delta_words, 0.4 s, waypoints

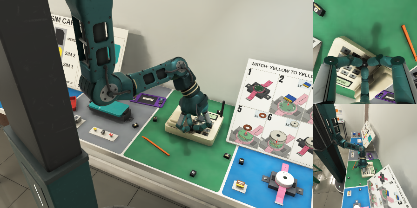R 125 695 761, 0 100 0, -92 0 38, 16, tips 0 -16 135, 14 8 137, -15 9 137. Base. Camera 734, 0 61 79, 100 0 0

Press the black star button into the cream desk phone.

R near 1 close 15t500504498i492495494m510495492 B500500500
